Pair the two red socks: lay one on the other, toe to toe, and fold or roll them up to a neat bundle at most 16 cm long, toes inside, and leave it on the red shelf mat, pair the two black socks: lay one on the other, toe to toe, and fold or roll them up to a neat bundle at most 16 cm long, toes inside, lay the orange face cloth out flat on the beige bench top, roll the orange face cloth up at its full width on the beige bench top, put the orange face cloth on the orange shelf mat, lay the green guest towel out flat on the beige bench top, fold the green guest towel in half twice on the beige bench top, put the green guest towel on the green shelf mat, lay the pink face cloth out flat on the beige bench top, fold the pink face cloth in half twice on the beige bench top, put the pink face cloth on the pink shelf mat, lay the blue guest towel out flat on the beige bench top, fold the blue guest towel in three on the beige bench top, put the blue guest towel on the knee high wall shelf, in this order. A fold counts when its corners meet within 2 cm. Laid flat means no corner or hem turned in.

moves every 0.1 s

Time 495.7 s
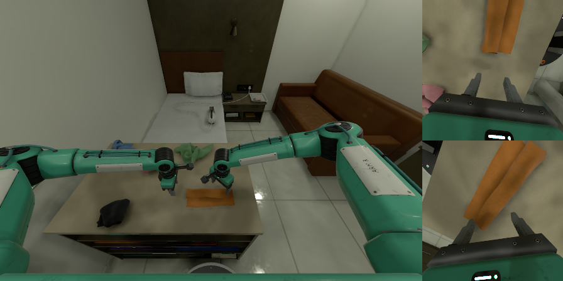C540 R508662345500600500427500568084e592568329 L453654338500600501499501400052e368573308 E500542

R491503495500483500500 L485498489
R491504495501483500504 L485498490e489494490
R490503496501483500500 L485497490
R490503496500483500504 L485496490
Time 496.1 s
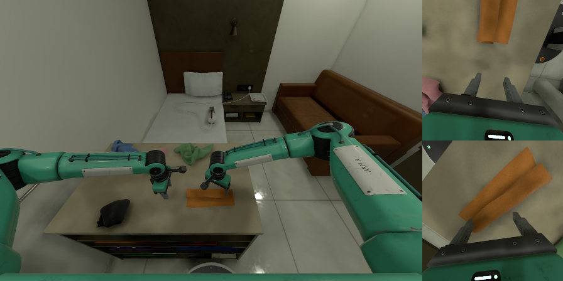C540 R504664343500600501412500547092e587569330 L446654334500600500499500400052e362571303 E500542

R491503495500483500500 L486497489
R491503495500483501504 L486498489
R491502496500483501500 L486498490
R491503496500483500504e488499503 L486497490
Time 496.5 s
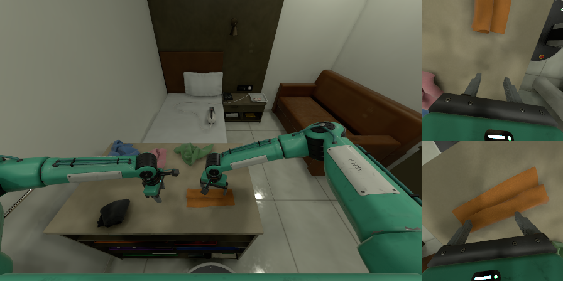C540 R500666342500600500403500522100e584570331 L439653330500600500499500400052e357570297 E500542

R491503495500483500500 L485497490
R492503496500484500500 L486497490
R496507497500490500500 L492498493
R499510498
